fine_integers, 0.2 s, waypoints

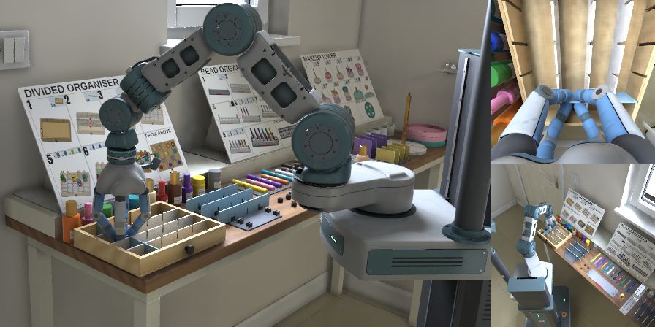R 594 -65 45, 0 0 -100, 1 100 0, 11, tips 0 -15 157, 15 0 157, 0 16 157, -16 0 157. Base. Camera 512 1222 589, -13 -95 -29, -99 12 5
59444,-6473,4482,157,31404,-68,1149,0,-1483,15702,1471,0,15735,0,1566,15680,-1560,0,15684,0,0,0

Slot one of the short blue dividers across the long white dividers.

59446,-6466,4619,157,31402,-68,1458,0,-1624,15702,1628,0,15727,0,1731,15670,-1718,0,15677,4,0,-2
